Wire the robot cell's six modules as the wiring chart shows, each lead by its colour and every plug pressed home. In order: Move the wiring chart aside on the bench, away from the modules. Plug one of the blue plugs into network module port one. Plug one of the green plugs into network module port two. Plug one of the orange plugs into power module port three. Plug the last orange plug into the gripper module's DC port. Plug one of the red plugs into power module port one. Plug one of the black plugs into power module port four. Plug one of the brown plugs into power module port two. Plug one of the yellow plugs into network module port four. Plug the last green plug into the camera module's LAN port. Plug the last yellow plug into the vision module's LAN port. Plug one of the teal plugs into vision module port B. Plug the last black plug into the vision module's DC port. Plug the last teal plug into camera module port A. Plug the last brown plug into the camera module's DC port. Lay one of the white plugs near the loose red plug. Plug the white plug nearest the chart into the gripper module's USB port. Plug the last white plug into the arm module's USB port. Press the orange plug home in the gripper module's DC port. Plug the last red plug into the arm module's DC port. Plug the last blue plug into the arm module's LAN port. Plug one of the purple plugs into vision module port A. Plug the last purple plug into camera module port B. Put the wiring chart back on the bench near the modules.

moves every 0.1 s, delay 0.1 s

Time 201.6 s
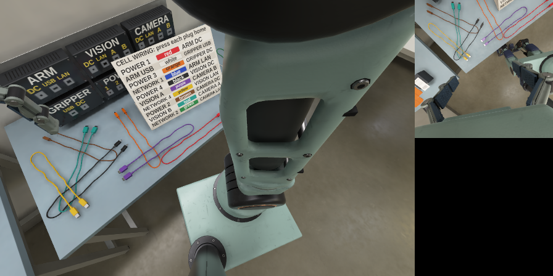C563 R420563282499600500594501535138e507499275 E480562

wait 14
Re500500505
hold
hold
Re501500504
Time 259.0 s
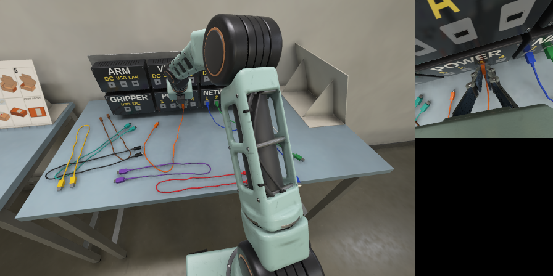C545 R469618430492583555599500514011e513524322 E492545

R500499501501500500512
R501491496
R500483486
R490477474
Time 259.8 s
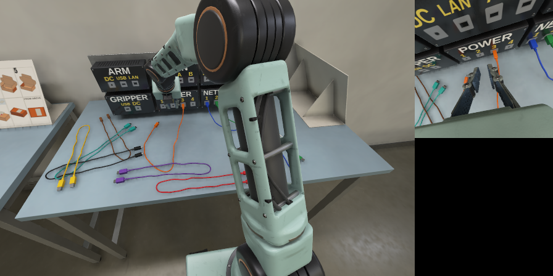C545 R457609413491582556599501514023e511516310 E492545

R455505469501499500500
R464504474
R476503482500500500500
R488502492
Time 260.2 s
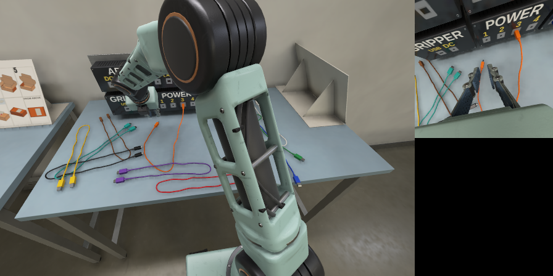C545 R440611400491582557599500515023e503516305 E492545

hold
hold
hold
hold
hold
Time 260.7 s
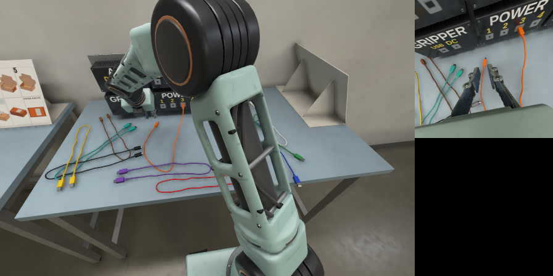C545 R438611399491582556599500515023e501517305 E492545

hold
R498509507500506500500
R497519514500513500500
R495526519500517499500
R496527520501519500503
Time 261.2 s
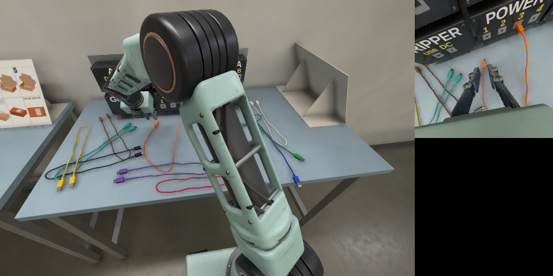C545 R437617403499582557600500502023e496520307 E492545

R496528519501519500500
R497527516501516500500
R498522510501509500500
R499516504501503500500
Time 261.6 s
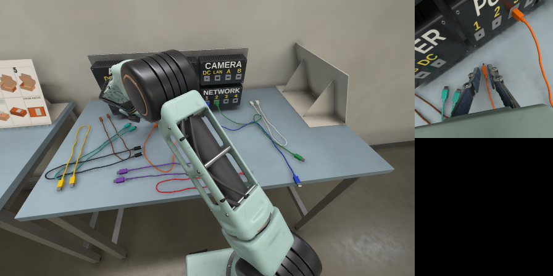C545 R435629411514582555597500476023e483534315 E492545

R500513500
R500512500
R500507500
hold
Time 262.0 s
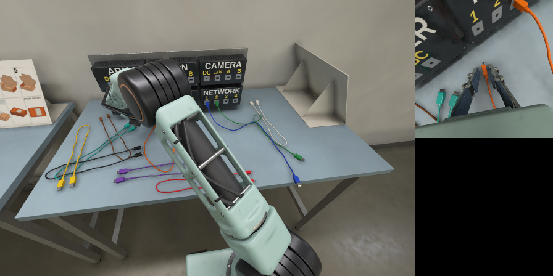C545 R435633412514582556597500475026e480538317 E492545

hold
hold
R501505500
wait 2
R501504500
R501503500499500500490
R501503500499500500490
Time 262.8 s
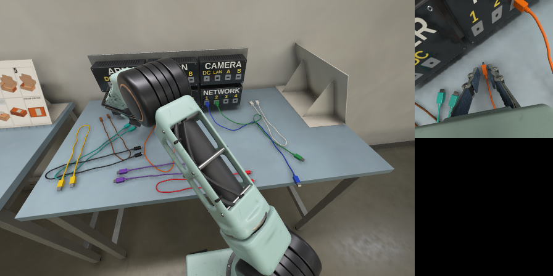C545 R435633411514582556597501475026e480538316 E492545

R501503500499500499490
R501502500499500499492
R501502500500500500486
R501502500500500500500
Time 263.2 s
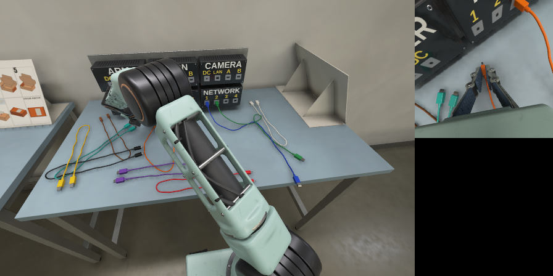C545 R435633411514582556597500475012e480538317 E492545

hold
hold
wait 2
R500489498
R499476496499499500500
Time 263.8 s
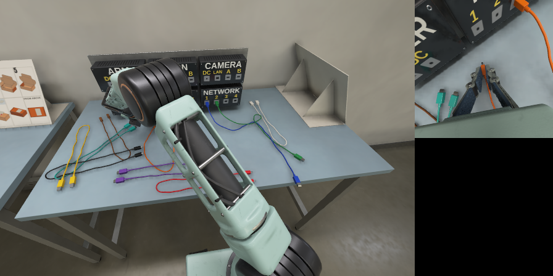C545 R435634411514582556597500475011e480538316 E492545

R492461496499496500500
R484455498499491500500
R473456502499484500500
R466464505499479500500
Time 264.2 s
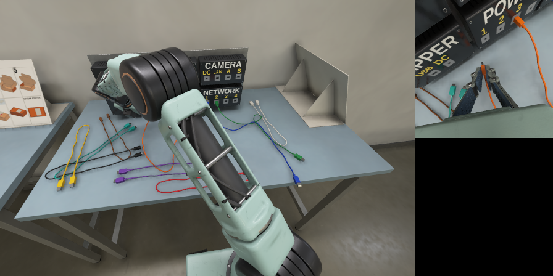C545 R432619410510582556598500482011e484532314 E492545

R465490507499479500500
R471515507499482501500
R482524508500489501500
R493520507
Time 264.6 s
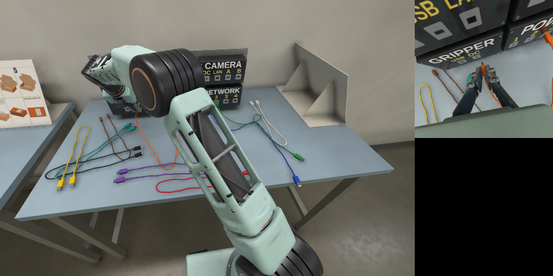C545 R417613412494584555599499512011e486534318 E492545

R499511505
R500504502
hold
hold
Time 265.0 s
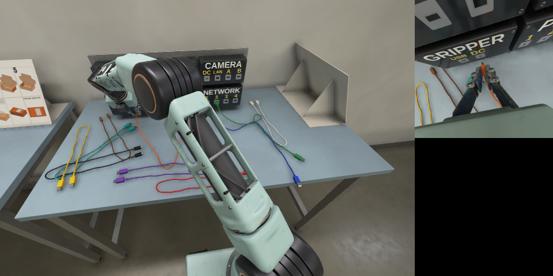C545 R416618414492583555599500515011e485537320 E492545

hold
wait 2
R499499507
R498498512500501501500
R498499512
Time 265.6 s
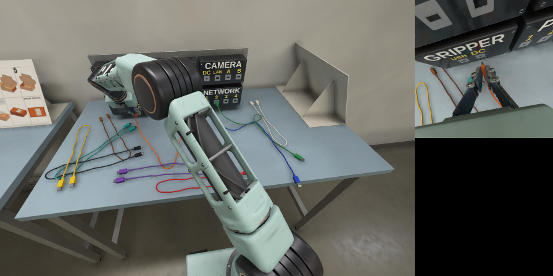C545 R415618415492583555599500515011e484538320 E492545

R498499510
R499500508501500500500
R499501509
hold
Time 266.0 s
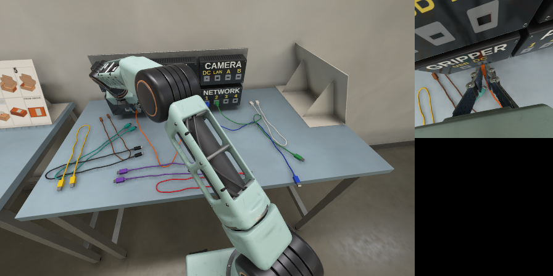C545 R415618419492583555599501514011e483542323 E492545

R500501506
hold
hold
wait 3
R499501511
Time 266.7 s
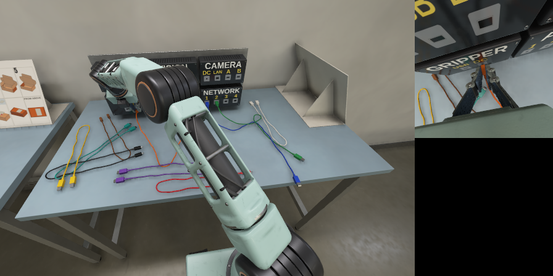C545 R414618420492584554599501514011e483543324 E492545

R498501515
R499501514
hold
R500501507
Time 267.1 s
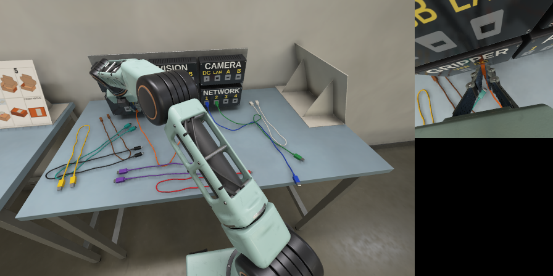C545 R414618422492584554599500514011e482545326 E492545

R500501503
hold
R500501503
hold
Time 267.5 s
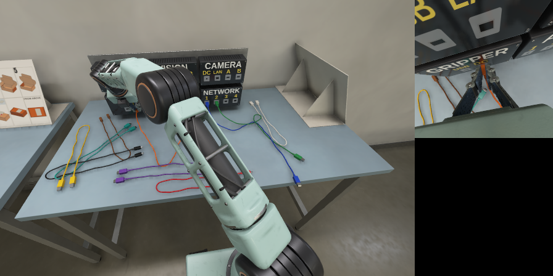C545 R414618421492583555599501514011e483543324 E492545

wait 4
R500501502500500500510
R500499500500500500512
R501491495
R504481486501501500500
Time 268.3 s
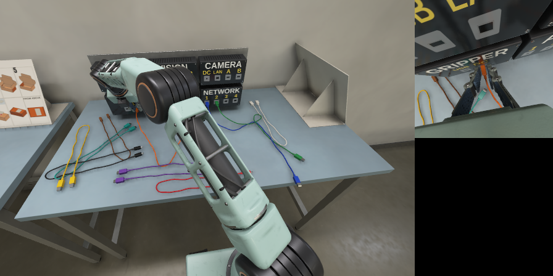C545 R415617421492583555599501514023e483543324 E492545

R516477474501506500500e512469480
R529479466501512500500
R542487463501517500500
R550498463502521499500
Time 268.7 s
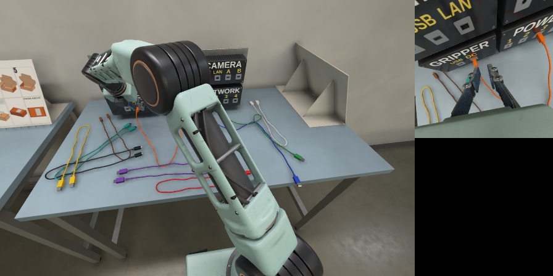C545 R424608409498582557600501502023e488530315 E492545

R554503464502523498500
R554503463501524498500
R555503463501524498500
R555503463502524498500
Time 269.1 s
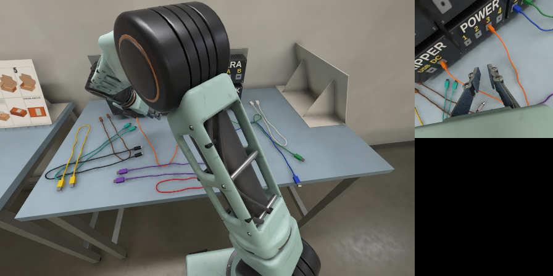C545 R447609393518580557595501469023e493518301 E492545

R554503462502524498500
R553502463501524498500
R553502464500523497500
R554503463500524497500
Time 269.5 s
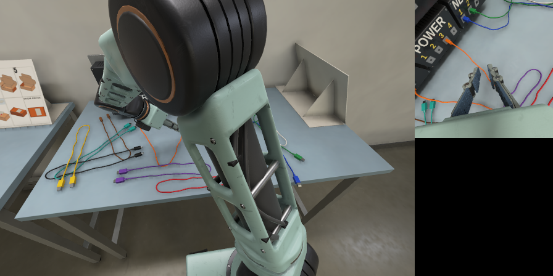C545 R471610377537578550579502438023e499512291 E492545

R554503462501524497500
R554503462501524497500
R553502462500524497500
R553502462500524497500
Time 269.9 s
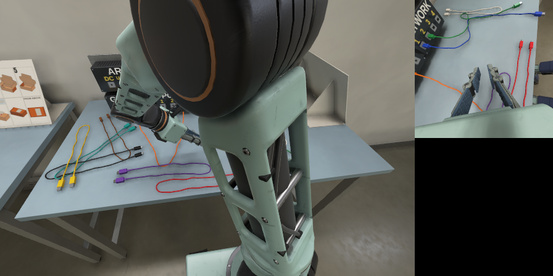C545 R494612361555576535553501415023e505508286 E492545

R552502463500523497500
R550502465500522497500
R537502473500517498500
R526502480499512498500
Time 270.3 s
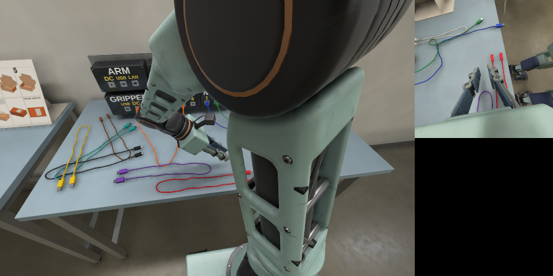C545 R516613346565574516523501403023e512506282 E492545

R512500491499506499500
R504500497
R501500500500501499500
hold
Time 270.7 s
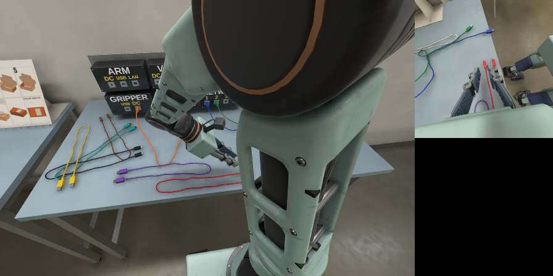C545 R521613342567574511516500401023e514505281 E492545

hold
hold
hold
R510512502499501503500
R521524504499501507503
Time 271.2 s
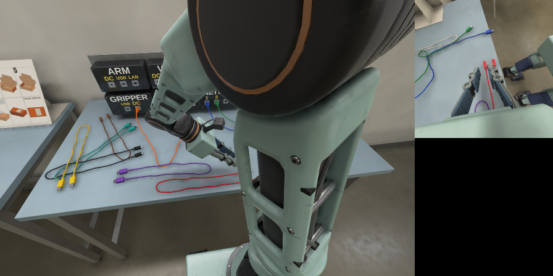C545 R522614343567573511515500401023e514505282 E492545

R527530505499501509500
R527531504499502508500
R518528503500501506500
R510524502
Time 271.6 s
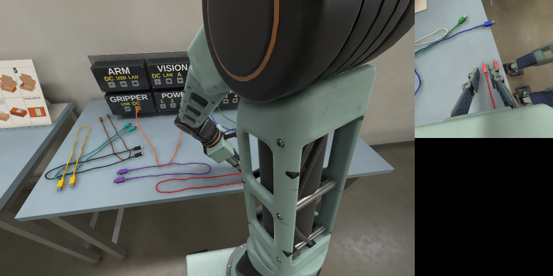C545 R533627345559581507512499401026e515506285 E492545

R503518500500500501500
R501515500500500501500
R500509500
hold
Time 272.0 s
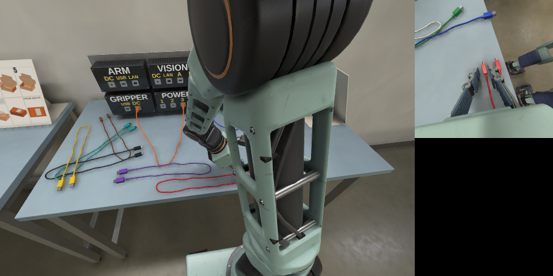C545 R535634345557582507512500401026e512507290 E492545

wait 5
R501503499
R502503499499500500490
R502503499499500500490
R502503499499500500490
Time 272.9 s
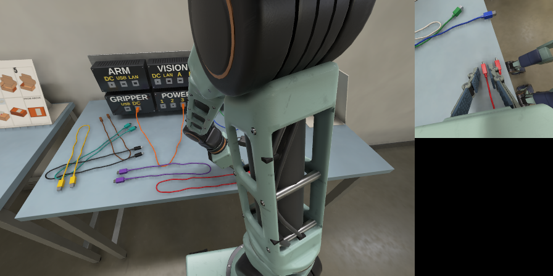C545 R535634345557582508513501401024e512507290 E492545

R502503497499500500484
hold
R501502498
R501502498
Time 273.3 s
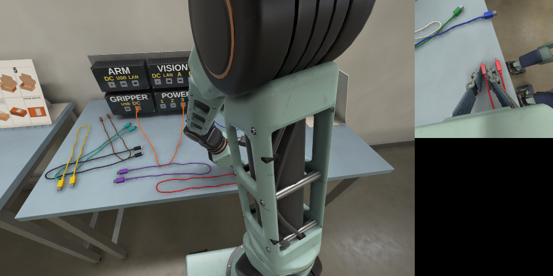C545 R535634346557582508513501401012e512507290 E492545

hold
hold
hold
R499487498
R495471499
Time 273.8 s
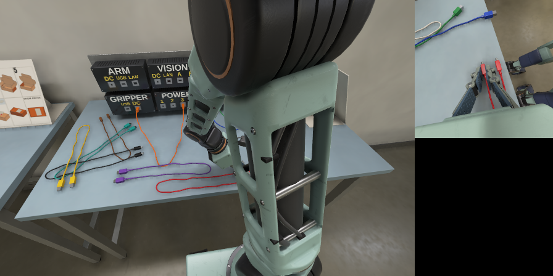C545 R535634345557582507513500401011e512507290 E492545

R486458507500496500500
R478453515500490500500
R470454524500485499500
R464458530500482499500
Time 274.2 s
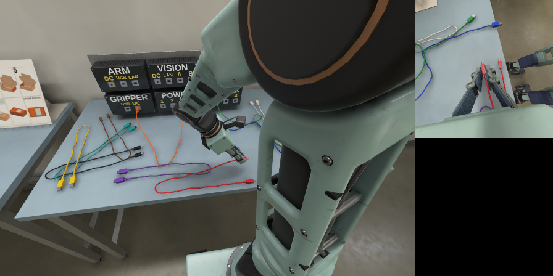C545 R528615349555582514523501403011e520504280 E492545

R459463535499479499500
R458469537500477500500
R455484539500475500500
R453498540501474500500
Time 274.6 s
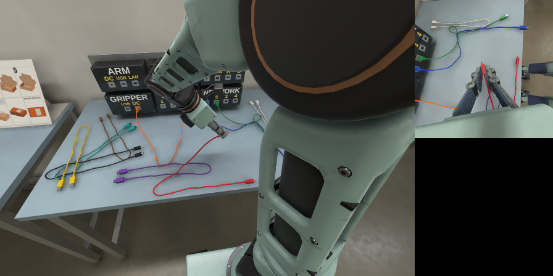C545 R510601364549582530552500415011e520503278 E492545

R450506542501473500500
R451510541501474501500
R451512541500474501500
R451512541500473501500
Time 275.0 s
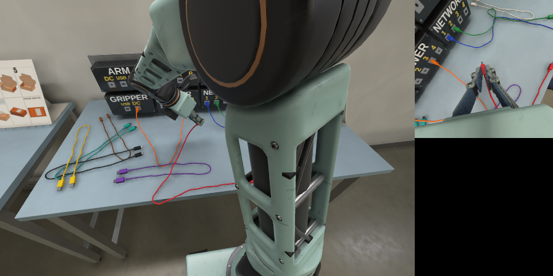C545 R488603382534582546581499441011e512506286 E492545

R450512541501473501500
R451512541501473501500
R451512541501473501500
R452512541501473502500
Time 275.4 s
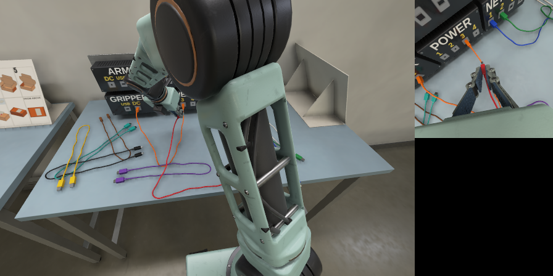C545 R467608399514582555597499477011e504512296 E492545

R452513540500474502500
R457514537500477501500
R474517527501485501500
R488519517
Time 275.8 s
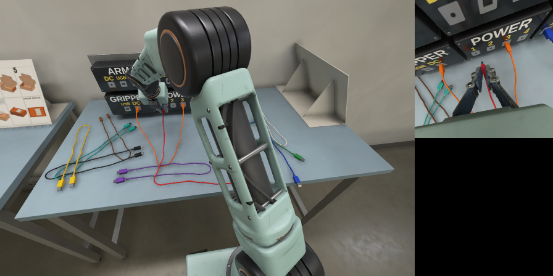C545 R447614415494583556599499512011e500520310 E492545

R497513507
hold
hold
R500500500
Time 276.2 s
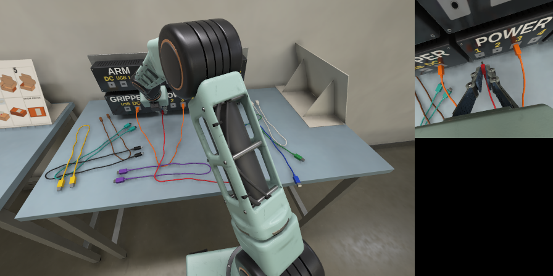C545 R446619418492582557599500514011e499524315 E492545

hold
hold
hold
R498499507
R497498513500500501500
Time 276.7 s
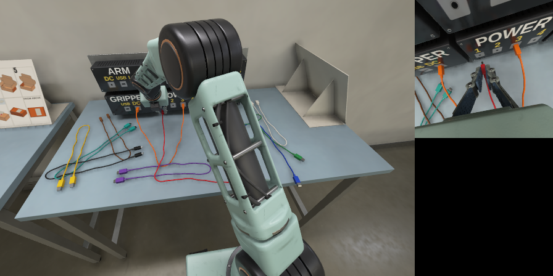C545 R446619418492582557599500514011e499524315 E492545

R498500513
R499500510
R498499509
R499500509
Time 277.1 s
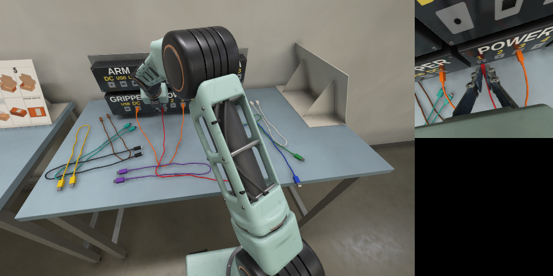C545 R445618423491582556599501514011e498527318 E492545

R499501508
hold
hold
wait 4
R499501510
